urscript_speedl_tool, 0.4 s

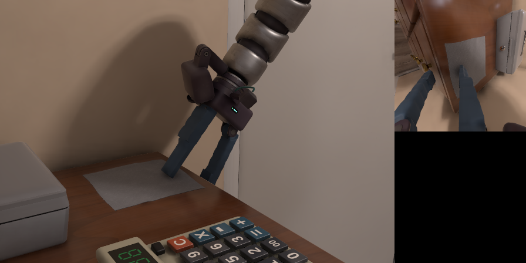R -45 303 766, -55 76 -33, -65 -65 -40, 75. Camera 313, 0 28 96, 100 0 0

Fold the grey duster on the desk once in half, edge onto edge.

speedl(in_tool([0.039, -0.062, -0.052, -0.06, 0.02, -0.03]), a=5)
rq_move(185)
